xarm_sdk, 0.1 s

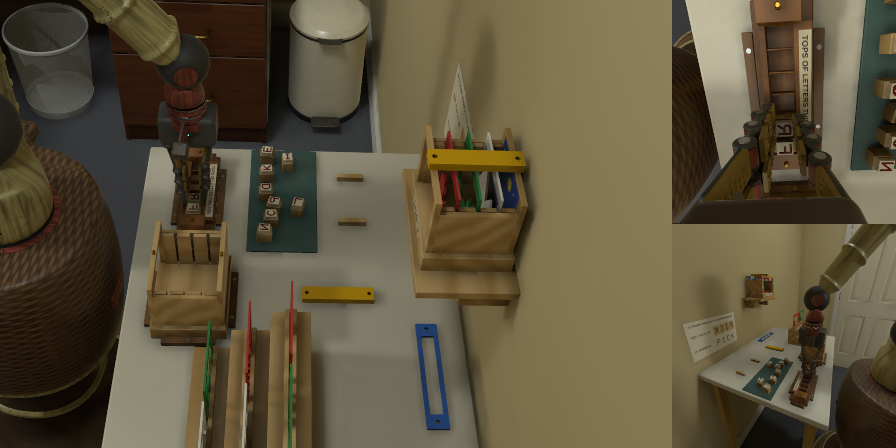R 328 110 857, 0 0 -100, 99 13 0, 18. Camera 628 -911 1979, -3 66 -75, 99 12 6
arm.set_servo_cartesian([328.5, 110.5, 857.0, 179.8, 0.0, 97.5])
arm.set_gripper_position(116)

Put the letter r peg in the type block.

arm.set_servo_cartesian([329.2, 110.2, 856.4, 179.8, 0.0, 97.5])
arm.set_gripper_position(207)
